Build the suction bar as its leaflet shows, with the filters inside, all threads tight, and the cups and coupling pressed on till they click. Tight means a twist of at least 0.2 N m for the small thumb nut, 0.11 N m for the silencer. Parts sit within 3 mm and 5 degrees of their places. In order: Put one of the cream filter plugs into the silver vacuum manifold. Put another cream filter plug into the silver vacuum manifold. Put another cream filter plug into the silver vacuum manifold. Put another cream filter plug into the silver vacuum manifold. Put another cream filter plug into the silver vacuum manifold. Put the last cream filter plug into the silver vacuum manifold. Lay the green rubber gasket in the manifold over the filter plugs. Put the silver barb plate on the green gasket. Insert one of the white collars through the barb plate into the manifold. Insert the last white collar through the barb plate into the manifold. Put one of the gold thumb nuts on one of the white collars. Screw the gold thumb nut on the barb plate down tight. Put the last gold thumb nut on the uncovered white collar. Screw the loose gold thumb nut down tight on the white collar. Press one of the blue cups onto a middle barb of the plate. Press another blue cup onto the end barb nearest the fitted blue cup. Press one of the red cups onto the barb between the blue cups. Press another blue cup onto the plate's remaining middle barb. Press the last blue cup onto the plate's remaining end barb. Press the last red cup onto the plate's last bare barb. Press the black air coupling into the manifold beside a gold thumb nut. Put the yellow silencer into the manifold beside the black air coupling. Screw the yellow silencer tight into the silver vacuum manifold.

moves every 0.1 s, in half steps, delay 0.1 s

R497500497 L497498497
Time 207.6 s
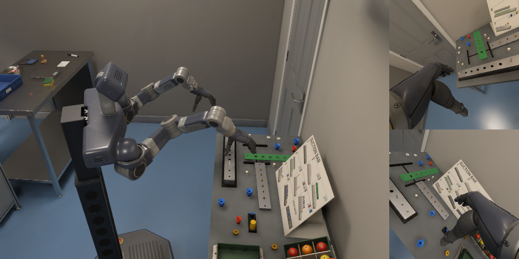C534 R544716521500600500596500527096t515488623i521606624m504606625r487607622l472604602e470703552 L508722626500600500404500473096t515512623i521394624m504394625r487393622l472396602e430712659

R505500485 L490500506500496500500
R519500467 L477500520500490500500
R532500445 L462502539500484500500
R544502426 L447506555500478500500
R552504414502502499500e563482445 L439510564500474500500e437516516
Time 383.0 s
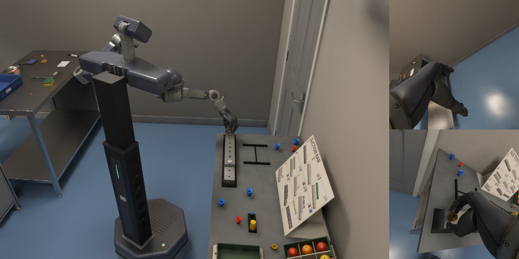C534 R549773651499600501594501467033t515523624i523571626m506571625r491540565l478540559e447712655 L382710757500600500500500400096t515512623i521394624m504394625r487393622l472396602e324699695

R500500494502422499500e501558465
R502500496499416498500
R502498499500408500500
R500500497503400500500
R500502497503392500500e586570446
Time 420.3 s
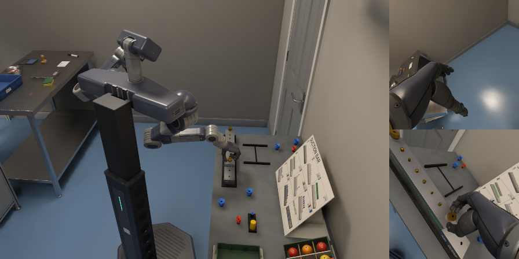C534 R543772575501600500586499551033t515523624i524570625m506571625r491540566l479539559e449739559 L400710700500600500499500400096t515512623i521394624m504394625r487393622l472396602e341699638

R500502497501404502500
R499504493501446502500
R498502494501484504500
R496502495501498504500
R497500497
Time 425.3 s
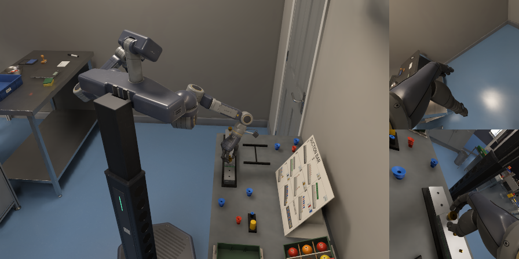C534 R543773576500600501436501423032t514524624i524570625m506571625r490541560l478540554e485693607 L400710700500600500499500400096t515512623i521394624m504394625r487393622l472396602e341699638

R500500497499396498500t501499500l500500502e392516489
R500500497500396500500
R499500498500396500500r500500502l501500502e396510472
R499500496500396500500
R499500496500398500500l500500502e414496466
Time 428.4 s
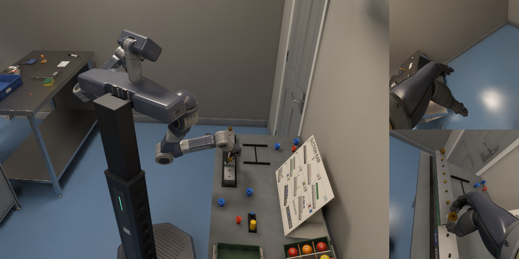C534 R542773576500600501561500579027t515526624i523567625m506568625r490540566l478539560e457745555 L400710700500600500499500400096t515512623i521394624m504394625r487393622l472396602e341699638

R500500497500502500500t500502500i500499500m500499500
Rt501505498i500499499m500499498r500500499l500500499
R500500497500508500500t501511496i499497498m500497497r500500497l501500497
R502500499500544500500t501513496i499494498m500494498e454466535
R502500499500582500500r500500497l501501497
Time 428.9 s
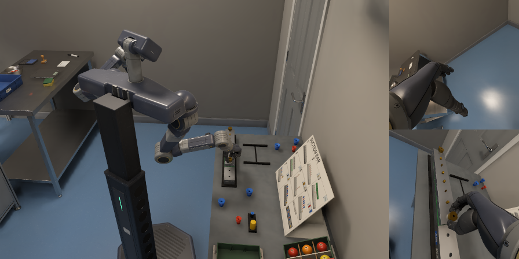C534 R542773575499600500572500569019t515530624i524564625m507563624r490540563l479539557e453742559 L400710700500600500499500400096t515512623i521394624m504394625r487393622l472396602e341699638

R499500498500596500500t501513497i499494499r500500497l501500498
R500500497499598498500t502513497r500500497l500500498
R502500499499588498500i499493498m499495498r500500497l500500498
R503500497500576500500r500500497l500500498e500364603
R502500496500570500500
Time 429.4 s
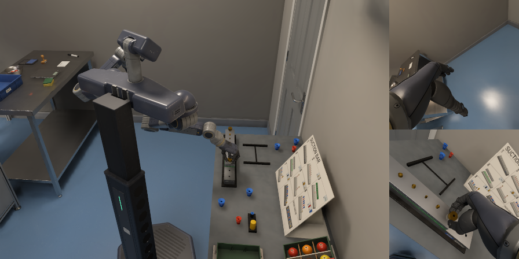C534 R542773576500600501600500492018t514531624i524563625m506563625r491540559l479540554e441709587 L400710700500600500499500400096t515512623i521394624m504394625r487393622l472396602e341699639

R502500496499564498500t503512496r499501498l500501498e547364584
R502498499500558500500e547398557
R503498500500554500500e524472519
R503500497500556500500r500502499l500501499e498536491
R503498497500572500500e505558490
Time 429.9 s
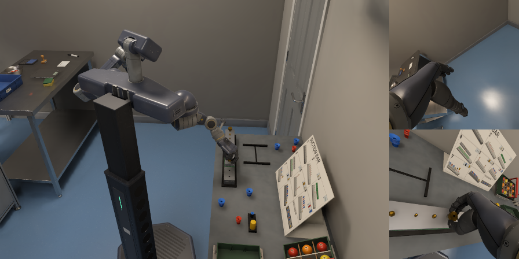C534 R542773576500600501580501440018t514531624i524563625m505563624r490541557l478541552e449692598 L400710700500600500499500400096t515512623i521394624m504394625r487393622l472396602e341699638

R503500497500590500500
R503500497499602498500e570514529
R503498497498606501500
R502498496500606503500e604494534
R502498496501606502500e612488527
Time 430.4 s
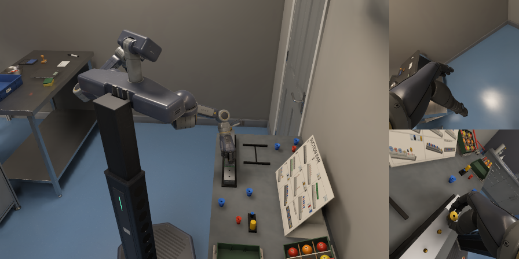C534 R542773576501600500500500400018t514531624i524563625m505563624r490542556l478542551e467696605 L400710700500600500499500400096t515512623i521394624m504394625r487393622l472396602e341699639

R502498496500606500500e615484519
R500500494501606502500
R500500494501606502500e616470502
R502498496501606502500
R500498494503606500500e593474488
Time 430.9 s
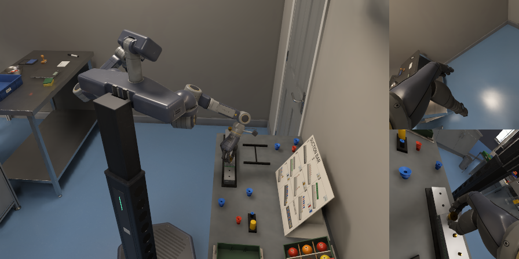C534 R543773576501600499415500447018t514531623i524564625m505564625r490542556l478542551e497690607 L400710700500600500499500400096t515512623i521394624m504394625r487393622l472396602e341699638

R499500496503604500500
R499498496501570502500t505511497i498492498r500501499e550484488
R500498497501528502500
hold
hold
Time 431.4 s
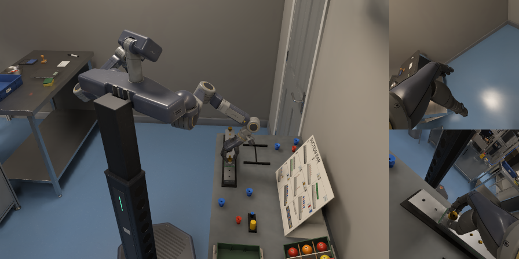C534 R543773576500600499400500495018t516531624i524564625m505564625r490543556l478542551e508686604 L400710700500600500499500400096t515512623i521394624m504394625r487393622l472396602e341699638

Rt502509498i499492498m501496499
Rt500504499i499497499m500498500
Rt499500500i500501500m500501500
R499500496500490500500t500498500i500502500m500502500
R499500496500450500500t500497500i500503500m500503500
R499498496500410500500t500496500i500504500m500504500e434516516
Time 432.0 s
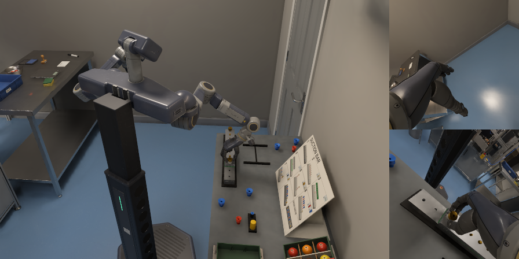C534 R543773575500600499401500487022t515529624i524566626m506566625r490543556l478542551e505688605 L400710700500600500499500400096t515512623i521394624m504394625r487393622l472396602e341699638

R499498498500390500500t500495500i500504500m500505500r500499504l501498502
R500500500501386502500t500496500i500503500m500503500l501497503e400522511
R500500500500386500500t500497500m501502500r500498507l500498505e394518503
R499498498500386500500
R499498498500386500500r500500503e379516484
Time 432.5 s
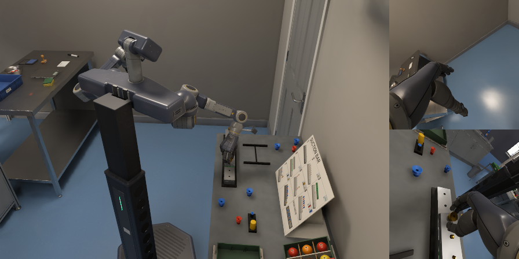C534 R543773576501600500461500408032t515524624i524571626m506570625r490541562l478539555e477693607 L400710700500600500499500400096t515512623i521394624m504394625r487393622l472396602e341699638

R499500496500386500500r500500502l501500502
R499500498500388500500r500500502e392504468
R499498498499390498500l500500502
R499498498499408498500r500500502l500500502e435484475
R499500496500426500500
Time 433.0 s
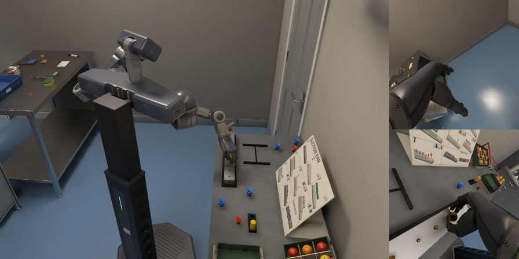C534 R542772576500600500562500421033t515523624i524571626m506571625r490541565l479539558e451693599 L400710700500600500499500400096t515512623i521394624m504394625r487393622l472396602e341699638

R500502497501434502500e479478494
R502500496500450500500
R500498494499476498500
hold
R500500497
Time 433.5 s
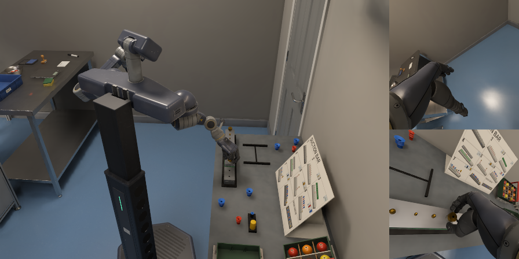C534 R542772576500600500589500455033t515523624i524571626m506571625r490541566l479539559e448690598 L400710700500600500499500400096t515512623i521394624m504394625r487393622l472396602e341699638

hold
Rt500507500i500491500m500492500
Rt500511500i500487500m500488500
Rt500511500i500491499m500489500
R500500497500502500500t500498500i500495499m500498500
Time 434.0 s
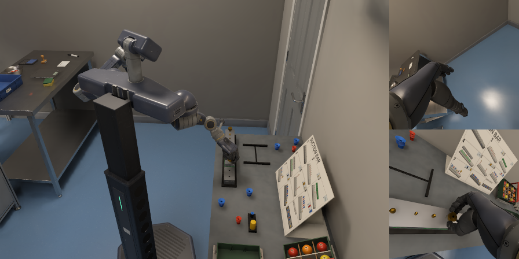C534 R542772576500600500589500454019t515529625i524562626m507563626r490541566l479539559e448690598 L400710700500600500499500400096t515512623i521394624m504394625r487393622l472396602e341699638

Rt500504498m500498498r500500499
Rt501510497i499495499m499496497r500500497l500500498
R499500498501516502500t501515496i498494498m499493497l501500497e497512497
R499500498501544502500r500500497e498536491
R500500497500562500500t501514496i499492497m500492497r500500497l501501497
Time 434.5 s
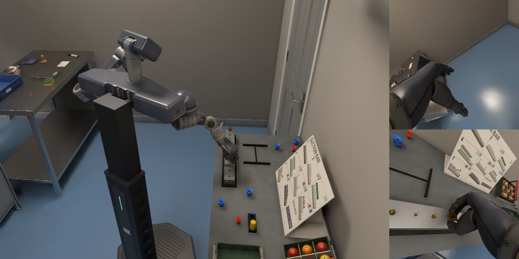C534 R542772576500600500584500445018t515530624i524561626m506563625r490541564l479539557e448694597 L400710700500600500499500400096t515512623i521394624m504394625r487393622l472396602e341699638

R499500496500572500500
R499500496500592500500i499492498r500500497l500500498
R500500497501608502500r500500497l500500498e591500537
R500500497501614502500e612488540
R500500497501614502500r499501497l500501498e621486532
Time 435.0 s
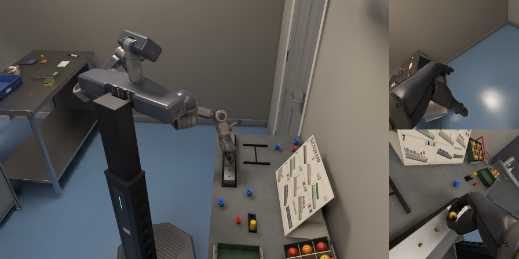C534 R542772576500600500514500401017t515530624i524561626m507563625r491541559l479540554e467696604 L400710700500600500499500400096t515512623i521394624m504394625r487393622l472396602e341699638

R500500497501614502500e622484521
R500500497500614500500e621478511
R499500498500614500500t503513497r500501499l500501499e619464502
R499500498503614500500
R500500497503614500500e600474484
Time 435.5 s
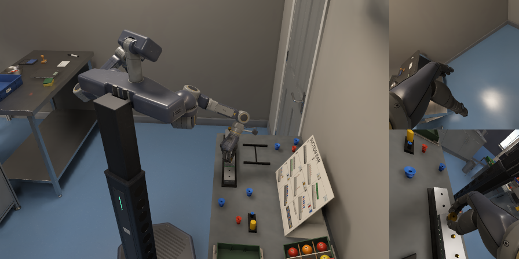C534 R542772575500600499419500442017t515530624i524561626m507563625r490542557l478541552e498689606 L400710700500600500499500400096t515512623i521394624m504394625r487393622l472396602e341699638

R502500499501600502500
R502500499500556500500
hold
R502500499502500499500
hold
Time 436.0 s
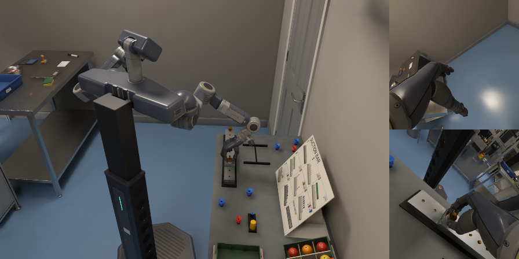C534 R542772575500600500400500496017t516530624i524561626m507563625r490542557l478541551e508687604 L400710700500600500499500400096t515512623i521394624m504394625r487393622l472396602e341699638

Rt500509497i499495498m500495498r500501499
Rt500502500i500499500m500499500r500500499
Rt500499500i500501500m500501500r500499500
Rt500497500i500502500m500502500r500500501
R500500497500484500500t500496500i500503500m500503500e494498502
R500500497500442500500t500495500i499506500m500505500r500500501l500500501
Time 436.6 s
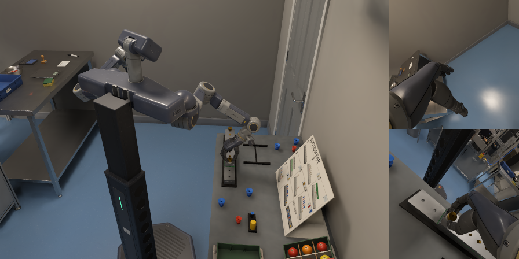C534 R542772576500600500400500491023t516527624i525564626m507566626r490542557l478541551e508686604 L400710700500600500499500400096t515512623i521394624m504394625r487393622l472396602e341699638

R500500497499406498500t500495500i499508500m500505500r500498503l500500503e434520516
R497500497499392498500t499497500i499506500r500498506l500499503
R497500497500390500500i500502500l501498505e400520511
R499500498500392500500r500500504l500499503
R500500497500392500500r500501503l500500503e388518494
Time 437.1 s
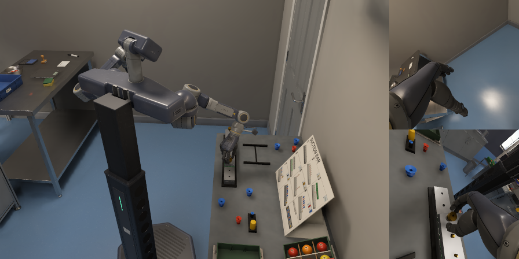C534 R542773576500600500451500413034t515523624i524571626m507571626r490540563l478540556e484692607 L400710700500600500499500400096t515512623i521394624m504394625r487393622l472396602e341699638

R500500497500390500500m499500500r500500502l500500502
R500500497499390498500r500500502e385512476
R500500497500392497500
R499498496500396500500l501500501e410498467
R499500496500406500500
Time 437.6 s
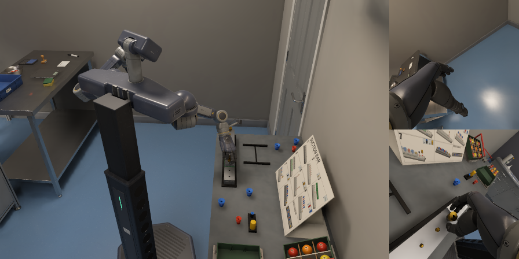C534 R542772576500600500551500414034t515523624i524571626m506571626r490540566l478540559e455694601 L400710700500600500499500400096t515512623i521394624m504394625r487393622l472396602e341699638

R499502498502414499500e456476483
R500500497502424499500
R500498494500434500500e479500489
R500500494499440498500
R500500494499440498500
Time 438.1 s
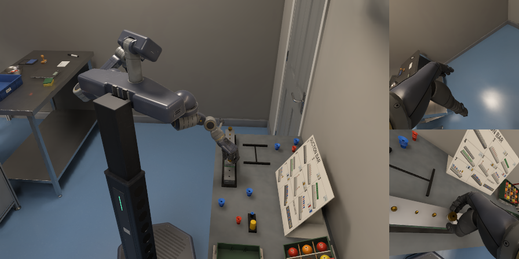C534 R542773576500600500594500467034t515523624i524571626m506571626r490540566l479540559e446694596 L400710700500600500499500400096t515512623i521394624m504394625r487393622l472396602e341699639

R499500496500434500500
R500500497501426502500
R502500499501420502500
R501500502501410502500
R500500500501400502500
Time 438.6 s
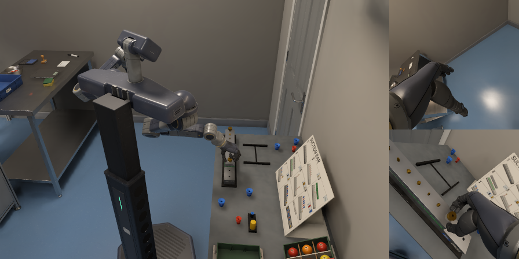C534 R542772575500600499593500537034t515523624i524571626m506571626r490540566l479540559e443729571 L400710700501600500499500400096t515512623i521394624m504394625r487393622l472396602e341699639

R502500499503394500500
R500502497501396502500
R498502494500432503500
R498502494501474504500
R497502497503496503500
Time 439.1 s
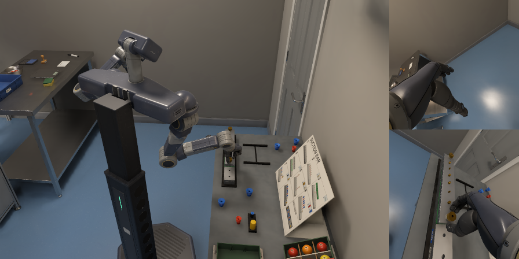C534 R543772575501600500545500589034t515523624i524571626m506571626r490540566l479540559e463748551 L400710700500600500499500400096t515512623i521394624m504394625r487393622l472396602e341699639

hold
hold
Rt500504500i500494500m500496500
Rt500512500i500492500m500487500
Rt500512500i500492499
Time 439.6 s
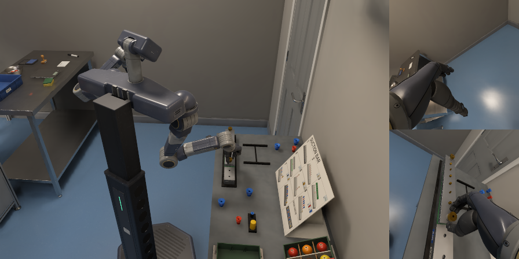C534 R542772575500600500546500589025t515527625i524566626m506566626r490540566l479540559e463748551 L400710700500600500499500400096t515512623i521394624m504394625r487393622l472396602e341699638

R500500497500502500500t500505500i500492499m500494499
Rt501503499i499496499m500498498
R499500498500508500500t501509497i499494498m500496497r500500498l500500499
R500500497500546500500t502513496i498493498m500494497r500500497l500500497e449468542
R500500497500586500500t502511497i499495499m500495498
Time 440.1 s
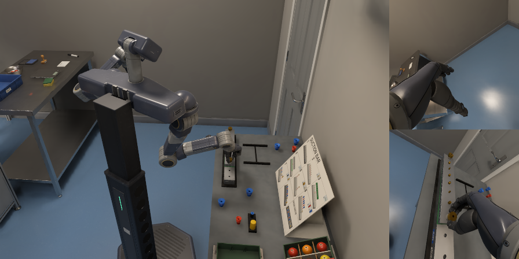C534 R542773575500600500559500581018t514529625i524562626m506562625r490540564l479540558e458745556 L400710700500600500499500400096t515512623i521394624m504394625r487393622l472396602e341699638

R499500498500604500500i499495498r500500497l501500498
R499500498498606501500t502513496i499493498m500494498r500500497l501501498e421380607
R500500497498596501500t502514495i498492497m500493497l500500498
R500500497499586498500t502513496r500500497l500500498
R500500497499580498500l500500498
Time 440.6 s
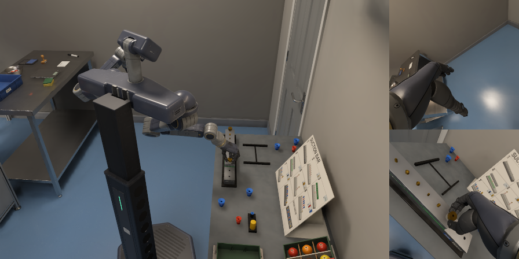C534 R542773575499600500600501501018t515530624i524563625m506562625r490540560l479540554e441713584 L400710700500600500499500400096t515512623i521394624m504394625r487393622l472396602e341699639

R500498497499570498500r500501497l500501498
R502498499500560500500e543396561
R502498499500556500500e525456526
R502498499500560500500i499492498r499501498l500501498e506514500
R502500499500574500500e506556489
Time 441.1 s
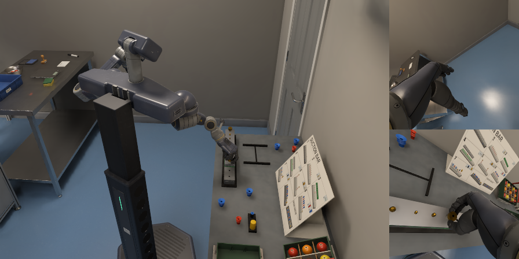C534 R542773575499600500583501445018t514530624i524563625m506562625r490541557l478541552e448693598 L400710700500600500499500400096t515512623i521394624m504394625r487393622l472396602e341699638

R502498499497586500500
R502498499498596501500t503514496r500502499
R503500497500604500500
R503500497500608500500e605492538
R502498496498610501500
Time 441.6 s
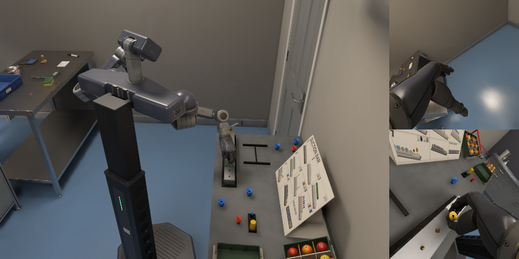C534 R542773576500600500506500400018t514530624i524563626m506562625r490543555l478542551e465698603 L400710700500600500499500400096t515512623i521394624m504394625r487393622l472396602e341699638

R502498496501612502500e622476526
R502500496501610502500e624468516
R502500496501610502500e617464506
R502498496501610502500
R502498496501610502500e599472488
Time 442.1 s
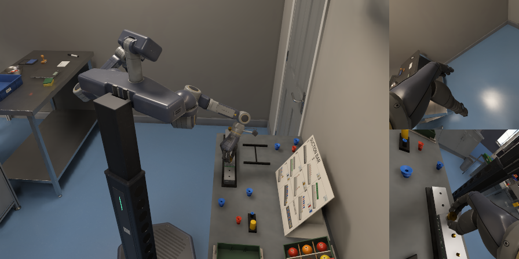C534 R542773576499600500417499445018t514530624i524563626m506562625r490543555l478542551e496691607 L400710700500600500499500400096t515512623i521394624m504394625r487393622l472396602e341699638

R500500494501608502500
R500498494503574500500
R502498496502530499500
Rt505514496
hold
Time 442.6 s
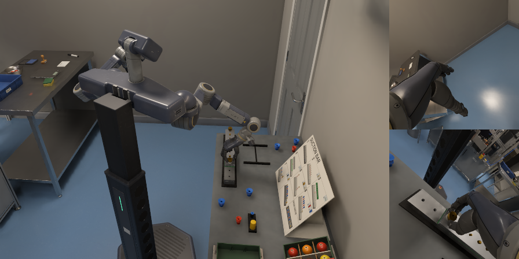C534 R542773576499600500400500496018t514530624i524563626m506562625r490543555l478542551e508688604 L400710700500600500499500400096t515512623i521394624m504394625r487393622l472396602e341699638

Rt504512497i499493498m499494498
Rt501505499i499497499m500498499
Rt499500500i500501500m500501500
Rt499498500i500502500m501502500
R499500496500496500500t500497500i500503500m500503500
R499500496500462500500t500496500i500503500m500504500e478506506
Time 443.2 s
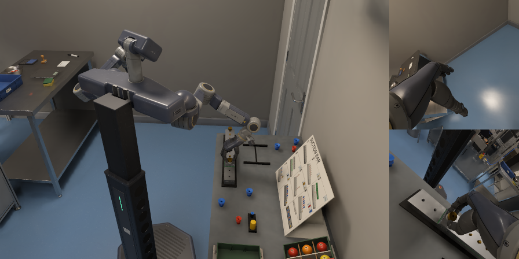C534 R542773575500600500400500495023t514528624i524566626m507565626r490543555l478542551e507688604 L400710700500600500499500400096t515512623i521394624m504394625r487393622l472396602e341699638

R500500497501422502500t500494500i500506500m500507500r500498504l500499503
R500500500502402499500t501496500m500505500e427522514
R498500501502396499500r500498507l501498506
R499500498500394500500r500500504l500499503e402520506
R499500498500396500500r500500504
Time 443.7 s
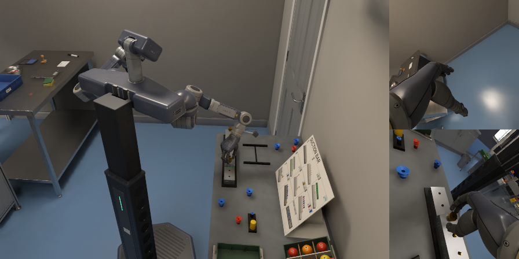C534 R542773576499600501441500419034t515523624i524571626m506571626r490541562l478540556e487693607 L400710700500600500499500400096t515512623i521394624m504394625r487393622l472396602e341699638

R500500497500396500500i500499500r500500502l500500502e393516490
R500500497500396500500r500500502
R500500497502396499500r500500502e391512473
R500500497502396499500l500500502
R497500497500398500500r500499501e410502464
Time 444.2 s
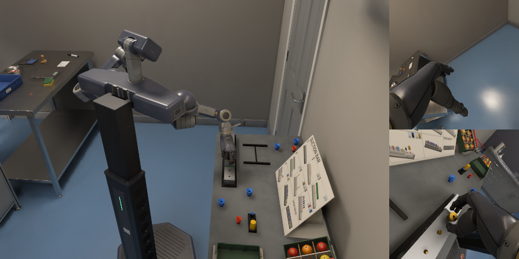C534 R542773576499600501537501407033t515523624i524570626m506571626r490541565l478540558e458697601 L400710700500600500499500400096t515512623i521394624m504394625r487393622l472396602e341699638

R499500498502400499500r500499501l501500501e431488470
R499500498502408499500l501499501
R499500496500422500500e462504478
R499500493500430500500e462550459
R500500494502430499500e459588438
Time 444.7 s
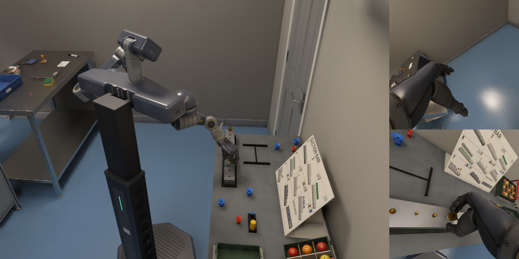C534 R542773575499600500593501463033t515523624i524570626m506571626r490540566l479539560e444700593 L400710700500600500499500400096t515512623i521394624m504394625r487393622l472396602e341699638

R500500497502426499500
R500500497502424499500
R500500497501416502500
R502500499501404502500
R502500499501398502500
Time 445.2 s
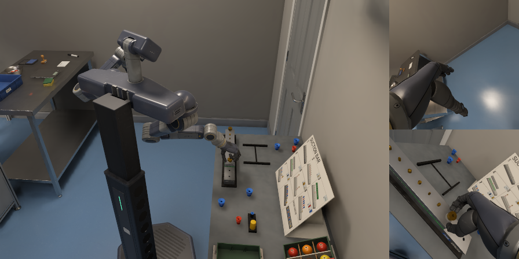C534 R542773575500600499592500540033t515523624i524570626m506571626r490540566l479539560e444733566 L400710700501600500499500400096t515512623i521394624m504394625r487393622l472396602e341699639

R500500497503398503500
R497502497503430503500
R499502496501472502500
R497502497
hold
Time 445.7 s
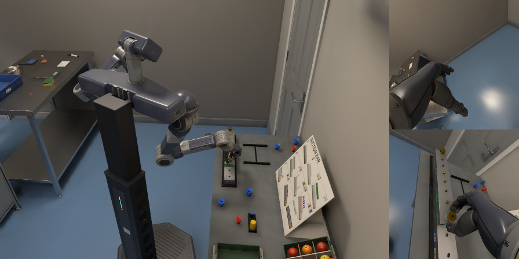C534 R542773575500600500560500580033t515523624i524570626m506571626r490540566l479539560e457746553 L400710700500600500499500400096t515512623i521394624m504394625r487393622l472396602e341699639

R499500496501502502500
hold
Rt500506500i500491500m500493500
Rt500512500i500488500m500487500
Rt500512500i499492499
